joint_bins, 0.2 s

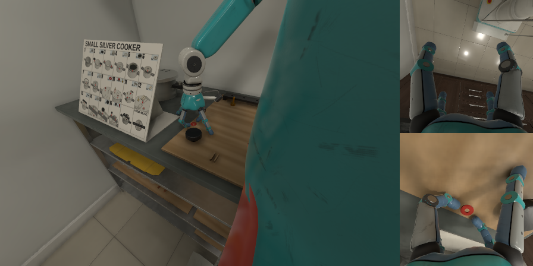R joints 67 80 -107 108 79 -45 -30, 354 -430 11, 0 0 -100, 25 97 0, 33, tips 0 -23 111, 90 0 113, 0 23 111, -94 0 110. L joints 62 81 -70 139 -98 79 -48, 301 298 158, 0 0 -100, -50 -87 0, 126, tips 0 73 123, 73 0 123, 0 -73 123, -73 0 123. Torso joints 512. Base. Head -60 38. Camera 119 -75 298, 39 -68 -62, -87 -50 0

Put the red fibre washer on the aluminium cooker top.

128 127 128 127 128 128 128 67 128 128 128 129 128 127 128 128 128 128 128 128 128 128 128 128 128 128 128 255 128 128 128 128 128 128 128 128 128 128 128 128 128 128 128 128 128 128
